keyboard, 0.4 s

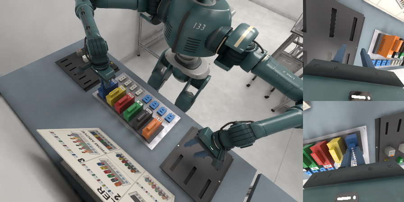R -149 587 453, 0 100 0, -75 0 67, 15. L 231 605 171, -42 91 3, -70 -34 63, 46. Base. Camera 668, 10 84 54, 99 -11 0

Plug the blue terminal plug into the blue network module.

R> f6 x15
